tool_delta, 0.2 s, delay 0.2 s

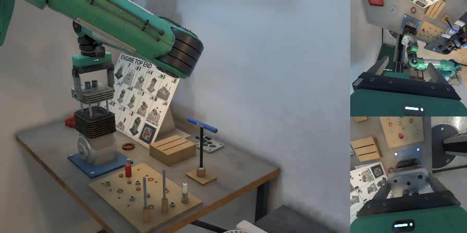R -252 366 1112, 1 100 0, -78 0 -62, 98. L -169 52 1317, -28 83 -48, 79 -9 -61, 110. Base. Camera 610, 0 38 93, 100 1 0

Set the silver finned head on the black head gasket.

R500500528500499500490 L500500500 B500500500
